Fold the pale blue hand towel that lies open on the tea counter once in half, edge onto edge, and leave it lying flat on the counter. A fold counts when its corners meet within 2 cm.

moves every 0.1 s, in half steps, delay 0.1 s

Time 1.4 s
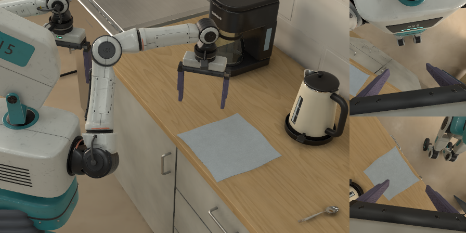C540 R529768586500600500403500524128e457708567 L422749590500600500403500525128e350700581

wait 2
R502500498
R504500498
R508500496500498500500e504504504
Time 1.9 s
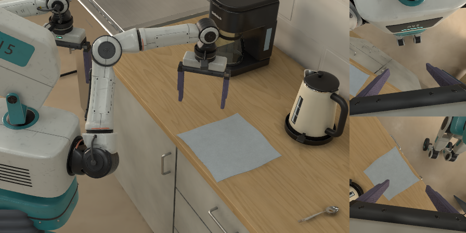C540 R530768586500600500403500524128e457708567 L422749590500600500403500525128e350700581

R510500493e504506508
R512500491502498498500e504506508
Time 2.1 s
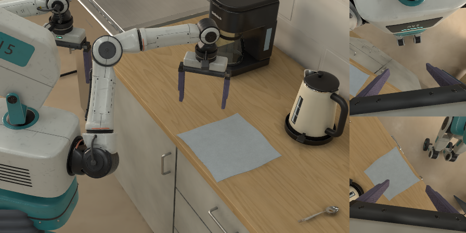C540 R530768586500600500403500524128e458709567 L422749590500600500403500525128e350700581

R515498489502498498500e506508508
R517498487500496498500e511510509
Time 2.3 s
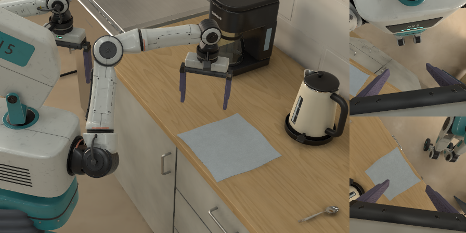C540 R532768585501600501403501523128e458709568 L422749590500600500403500525128e350700581

R521498487500496498500e511510511
R523498483502494496500e511512513
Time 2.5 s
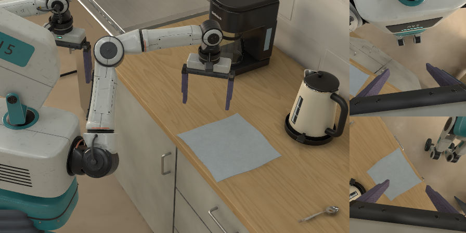C540 R533768583501600501402501522128e459710569 L422749590500600500403500525128e350700581

R525496480502494496500e513514513
R527494480500494494500e515516513
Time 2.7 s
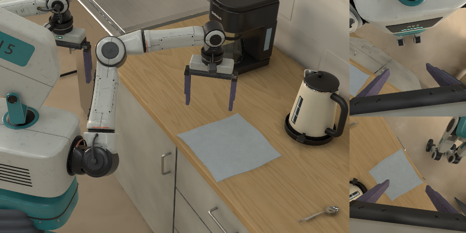C540 R536768581503600501402502520128e461712570 L422749590500600500403500525128e350700581

R529492480500492494500e515518515
R531490476500490492500e517520517
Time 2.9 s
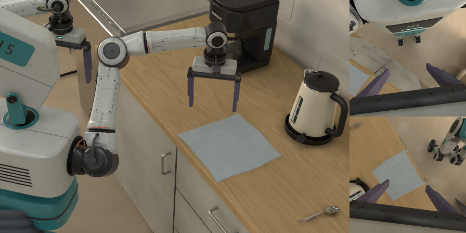C540 R539767579504600502402504517128e462713572 L422749590500600500403500525128e350700581

R533488474499490490500e517522517
R533486474497488490500e517524519
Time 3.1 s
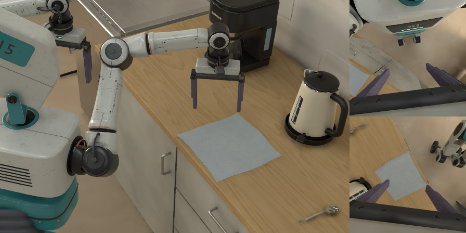C540 R542766577507600502401507514128e464715573 L422749590500600500403500525128e350700581

R533482474495486488500e519526519
R534480472495486486500e519528519
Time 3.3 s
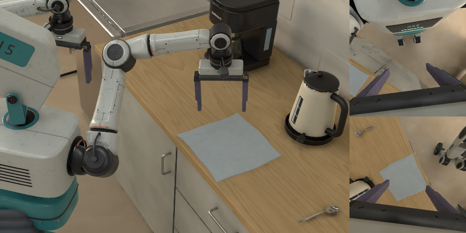C540 R546764574511599501401511509128e466718575 L422749590500600500403500525128e350700581

R534476472495484484500e519530519
R533470474491482483500e519532519
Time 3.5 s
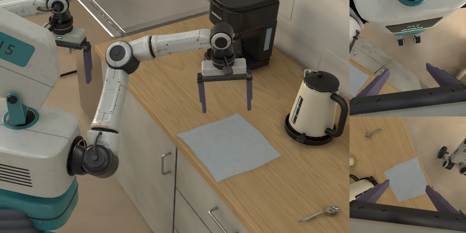C540 R549762571516599500401516504128e468721577 L422749590500600500403500525128e350700581

R533468476489478481500e519534519
R531464478485476481500e521536519
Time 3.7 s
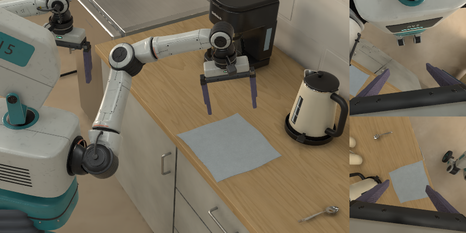C540 R553759568522598499403522496128e470724579 L422749590500600500403500525128e350700581

R527458478483474481500e523538519
R525454484479472479500e521544519
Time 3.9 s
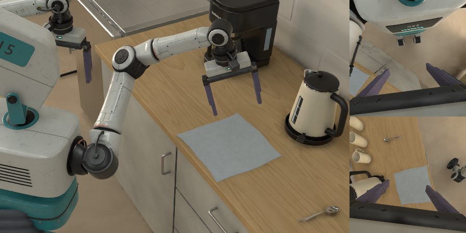C540 R556755565529596496405529486128e473728581 L422749590500600500403500525128e350700581

R521452491475470477500e521546517
R518448497471468478500e519546515
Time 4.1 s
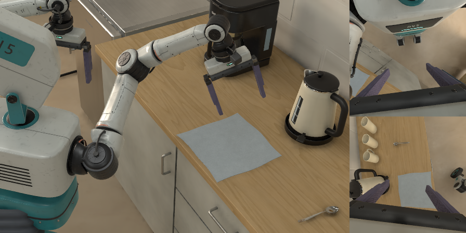C540 R559750563537592492410534474128e475732583 L422749590500600500403500525128e350700581

R512446503465464478500e521548515
R509446512461462478500e521552515
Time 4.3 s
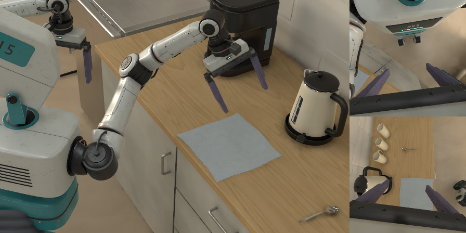C540 R561744563546588487417538459128e477737585 L422749590500600500403500525128e350700581

R503448524455460479500e521554513
R498450534449460481500e519556511
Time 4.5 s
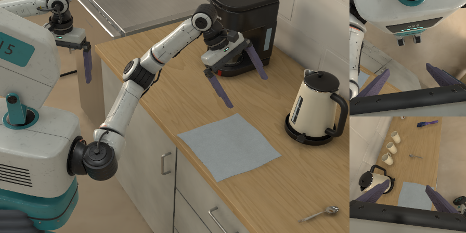C540 R562738564555581482427537442128e480743586 L422749590500600500403500525128e350700581

R493454545443458483500e522556507
R487460553439458486500e520558505
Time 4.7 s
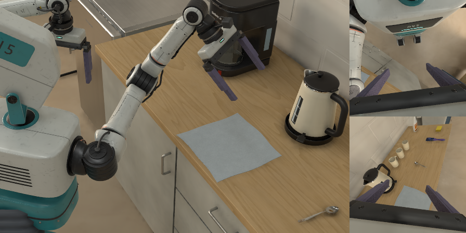C540 R562733568564573476440529425128e482749587 L422749590500600500403500525128e350700581

R483468559433460488500e522560501
R479474557425466490500e526558496
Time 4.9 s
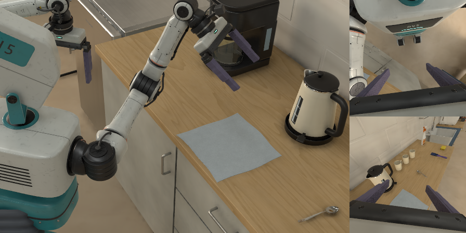C540 R560728574572563471454512412128e484755588 L422749590500600500403500525128e350700581

R483480545419476491500e531562490
R487482523415490489500e543562481
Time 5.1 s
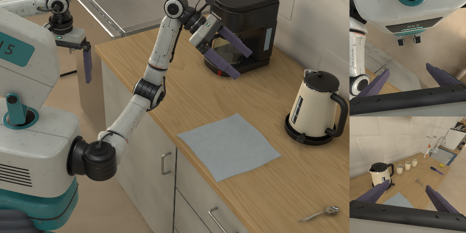C540 R558725580579551465467488407128e487762588 L422749590500600500403500525128e350700581

R490476495411508487500e556562469
R488464469407528484500e569558454
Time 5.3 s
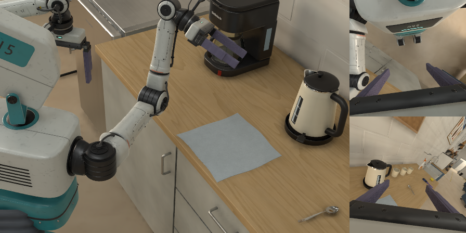C540 R556723583582535455470460413128e491769586 L422749590500600500403500525128e350700581

R479452453407546480500e579552439
R463444450410560475500e582542427
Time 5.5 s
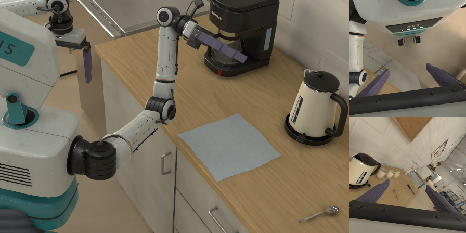C540 R555719580579511439460435436128e498775581 L422749590500600500403500525128e350699581

R443444457416570471500e577536419
R420452469422580467500e573530411
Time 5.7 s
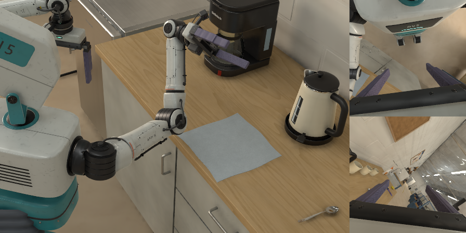C540 R551713575564481425443423471128e507780573 L422749590500600500403500525128e350700581

R395468484430588464500e566524404
R378488499444590461500
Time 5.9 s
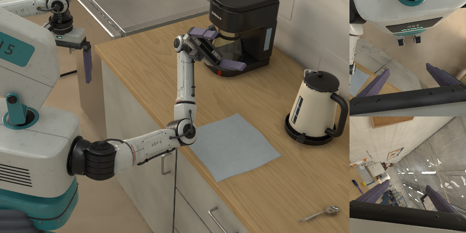C540 R543708572537451421432428513128e515784563 L422749590500600500403500525128e350700581

R368508510459588458500
R369528518473582456500
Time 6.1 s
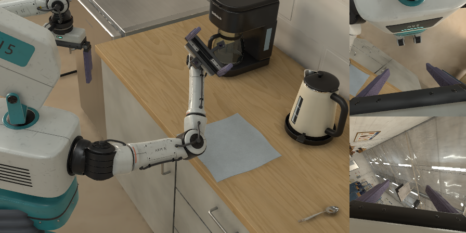C540 R530707572503430428433445551128e521786553 L422749590500600500403500525128e350700581

R375548523485574453500
R383566527495568450500
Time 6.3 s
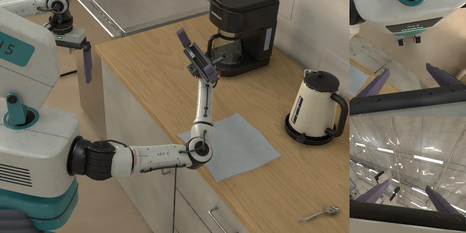C540 R516710574471425441446462575128e525786544 L422749590500600500403500525128e350700581

R394584532501564448500e517492445
R408600534505560446500e513496447
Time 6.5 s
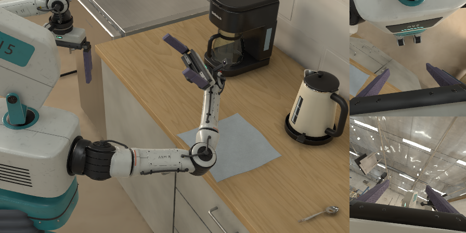C540 R504717577444430455461474588128e528785537 L422749590500600500403500525128e350700581

R422612535509554441500
R438622534512548437500
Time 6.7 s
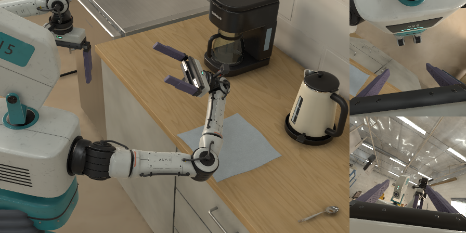C540 R494727581423443469477479595128e529785531 L422749590500600500403500525128e350700581

R456630529514540435500
R471630522514532435500
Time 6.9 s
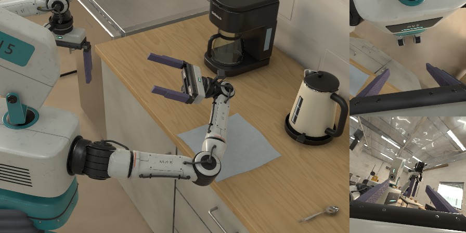C540 R487741585408463483490479597128e530783525 L422749590500600500403500525128e350700581

R485628515516524433500
R499620510516516433500
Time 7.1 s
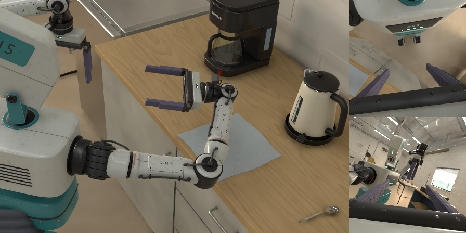C540 R483755587401487494497476597128e531781521 L422749590500600500403500525128e350700581

R510606505516510433500
R518590503516506433500
